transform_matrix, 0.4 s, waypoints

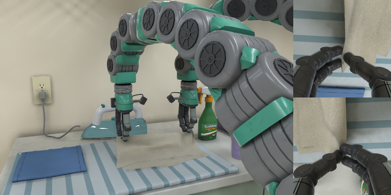R 518 -272 986, -1 0 -100, 83 -56 -1, 0, tips 0 -6 146, 12 4 147, -12 5 147. L 657 -70 986, -1 0 -100, -83 56 1, 0, tips 0 10 146, 12 -6 148, -12 -5 147. Camera 141 540 1266, 56 -81 -18, -82 -57 0
right matrix: 0.560 0.828 -0.008 0.518 0.828 -0.560 0.001 -0.272 -0.003 -0.007 -1.000 0.986; gripper: 0.000; thumb: 0.000 -0.006 0.146; index: 0.012 0.004 0.147; middle: -0.012 0.005 0.147
left matrix: -0.565 -0.825 -0.009 0.657 -0.825 0.565 0.004 -0.070 0.001 0.009 -1.000 0.986; gripper: 0.000; thumb: 0.000 0.010 0.146; index: 0.012 -0.006 0.148; middle: -0.012 -0.005 0.147

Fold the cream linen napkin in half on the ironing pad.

right matrix: 0.561 0.828 0.001 0.545 0.828 -0.561 0.000 -0.291 0.000 0.001 -1.000 0.945; thumb: 0.000 0.003 0.141; index: 0.012 -0.004 0.143; middle: -0.012 -0.002 0.143
left matrix: -0.565 -0.825 -0.002 0.685 -0.825 0.565 0.001 -0.089 0.000 0.002 -1.000 0.944; thumb: 0.000 -0.001 0.142; index: 0.012 0.003 0.144; middle: -0.012 0.003 0.143
